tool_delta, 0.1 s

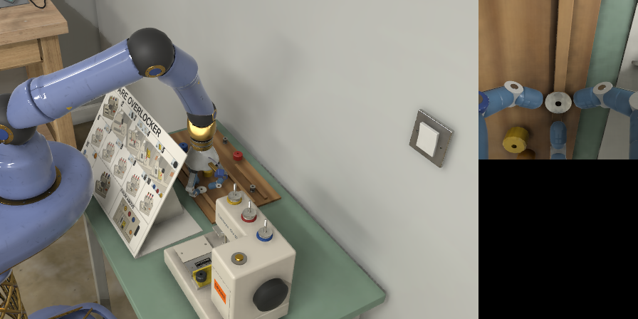R -65 1013 1186, 0 100 0, -100 0 -7, 36, tips 0 -26 132, 23 13 133, -23 13 133. Base. Camera 1037, 2 61 79, 100 -4 0

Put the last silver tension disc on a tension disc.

R499499505500500500499t500499500i499500500m500500500 B500500500
